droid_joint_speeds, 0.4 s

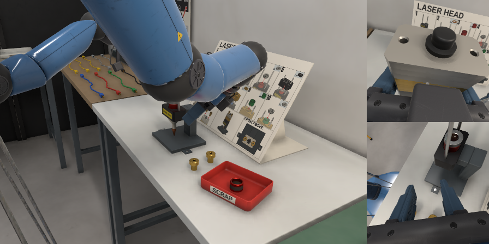R joints -18 30 59 40 -93 84, 531 78 127, -26 59 -76, 91 41 1, 45. L joints 19 -4 115 34 -53 -34, 587 288 258, 90 -15 -41, -17 -99 0, 84. Torso joints 819. Base. Camera 15 -511 453, 58 71 -40, 77 -63 0

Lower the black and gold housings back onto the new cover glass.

[-0.23, 0.39, -0.59, -0.95, -0.18, -1.49, 0.52, -0.19, -0.08, 0.08, -0.19, 0.09, 0.19, 0.20, 0.000, 0.000, 0.000, 0.000]
